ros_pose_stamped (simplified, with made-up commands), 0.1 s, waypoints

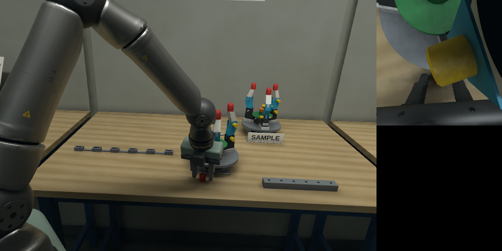R 542 0 23, 24 14 -96, 51 -86 0, 40. Base. Camera 19 -498 465, 63 68 -37, 74 -67 3
pose: {position: {x: 0.5418, y: -0.0002, z: 0.0233}, orientation: {x: -0.955, y: -0.261, z: -0.133, w: 0.037}}
gripper: {position: 0.0398}
base: {forward: 0.0000, left: 0.0000, turn_left: 0.000}

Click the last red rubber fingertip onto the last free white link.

pose: {position: {x: 0.5431, y: 0.0011, z: 0.0165}, orientation: {x: -0.955, y: -0.261, z: -0.133, w: 0.038}}
